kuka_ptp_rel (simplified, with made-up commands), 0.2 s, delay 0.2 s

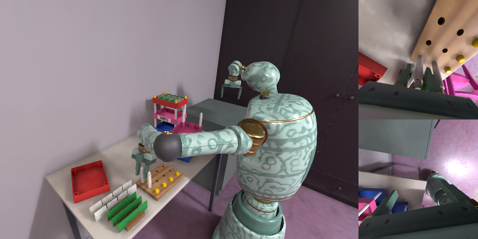R joints 146 77 -105 116 -124 141 -124, 398 -384 303, 0 0 -100, -94 -34 0, 110. L joints 116 60 -120 99 -129 100 -72, 500 422 73, -5 29 -95, -99 -16 0, 36. Torso joints 227. Base. Camera -13 863 679, 52 -75 -42, -81 -58 4

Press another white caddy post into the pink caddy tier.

L: PTP_REL {A1 -0.04, A2 -0.02, A3 -0.02, A4 0.01, A5 -0.03, A6 0.00, A7 0.05}
L: GRIP(0.9)
